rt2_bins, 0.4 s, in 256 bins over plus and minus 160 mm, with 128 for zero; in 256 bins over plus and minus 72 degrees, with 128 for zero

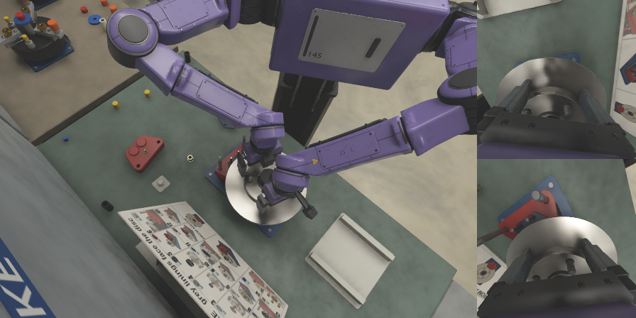R 333 -145 105, 1 0 -100, -57 82 0, 94. L 431 -75 106, 0 0 -100, 59 -81 0, 94. Base. Camera 707 -172 888, -44 -4 -90, -18 98 5

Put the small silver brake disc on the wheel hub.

0 125 127 128 128 128 128 0 131 131 128 128 128 128 0 128 128 128
